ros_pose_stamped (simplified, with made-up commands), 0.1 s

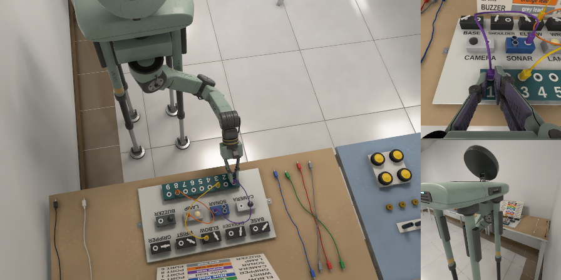R 639 256 66, 72 -4 -69, -5 -100 1, 13. Base. Camera 1059 -34 1533, -37 15 -92, 24 97 6
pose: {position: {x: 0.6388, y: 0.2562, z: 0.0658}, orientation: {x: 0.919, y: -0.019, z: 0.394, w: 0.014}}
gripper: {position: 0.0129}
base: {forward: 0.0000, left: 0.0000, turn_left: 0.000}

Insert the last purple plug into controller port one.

pose: {position: {x: 0.6395, y: 0.2560, z: 0.0589}, orientation: {x: 0.924, y: -0.019, z: 0.383, w: 0.015}}
gripper: {position: 0.0001}
base: {forward: -0.0001, left: 0.0000, turn_left: 0.000}
